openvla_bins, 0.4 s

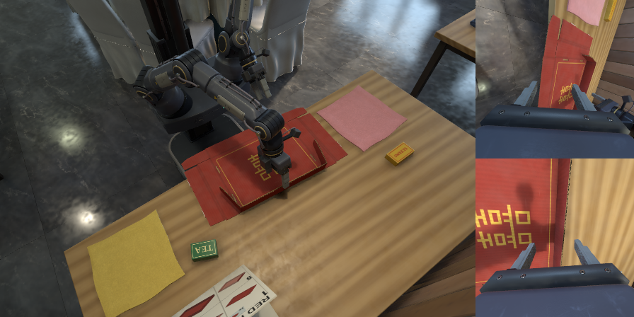R 131 61 962, 20 70 69, 54 51 -67, 78. L 102 -248 1140, 43 87 24, 33 10 -94, 70. Base. Camera 1706, -8 -55 -83

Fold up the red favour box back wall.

108 126 129 134 93 95 197 120 134 129 126 132 130 157 128 128 128
